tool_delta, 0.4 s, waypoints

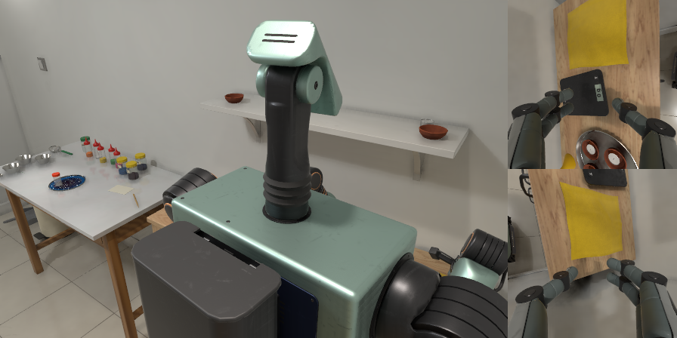R 469 652 696, 15 84 52, 58 -50 64, 41, tips 0 -30 146, 12 29 146, -12 28 147. L 239 643 930, 48 85 22, -58 50 -64, 56, tips 0 37 145, 12 -35 147, -12 -35 147. Base. Camera 834, -1 43 91, 100 2 0

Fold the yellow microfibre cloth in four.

R479450584500500500501t500500500i500500501m500500500 L482549585500500500501t500500500i500500500m500500500 B500500500
